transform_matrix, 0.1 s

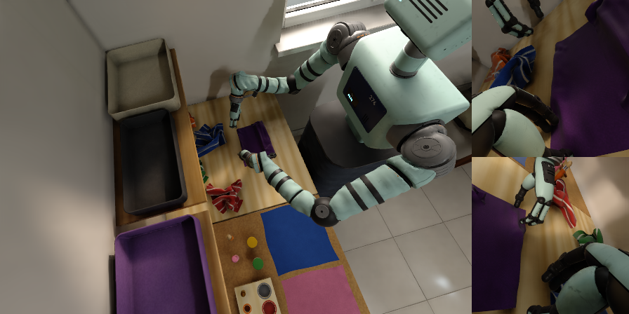R 478 -232 72, 0 0 -100, 58 81 0, 30, tips 12 18 104, 18 61 105, 3 61 105. L 479 -45 12, 0 0 -100, -46 89 0, 31, tips 13 -17 104, 18 -61 105, 4 -61 105. Base. Camera 568 332 955, -4 -40 -92, -96 25 -7
right matrix: -0.813 0.582 0.000 0.478 0.582 0.813 -0.002 -0.232 -0.002 -0.002 -1.000 0.072; gripper: 0.030; thumb: 0.012 0.018 0.104; index: 0.018 0.061 0.105; middle: 0.003 0.061 0.105
left matrix: -0.886 -0.464 0.002 0.479 -0.464 0.886 -0.002 -0.045 -0.001 -0.003 -1.000 0.012; gripper: 0.031; thumb: 0.013 -0.017 0.104; index: 0.018 -0.061 0.105; middle: 0.004 -0.061 0.105
base: 0.000 0.000 0.000

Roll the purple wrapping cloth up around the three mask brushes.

right matrix: -0.813 0.582 0.000 0.478 0.582 0.813 -0.002 -0.232 -0.001 -0.002 -1.000 0.072; thumb: 0.012 0.017 0.104
left matrix: -0.886 -0.463 0.001 0.479 -0.463 0.886 0.000 -0.046 -0.001 0.000 -1.000 0.010; gripper: 0.029; thumb: 0.013 -0.019 0.104; index: 0.018 -0.059 0.105; middle: 0.004 -0.059 0.105
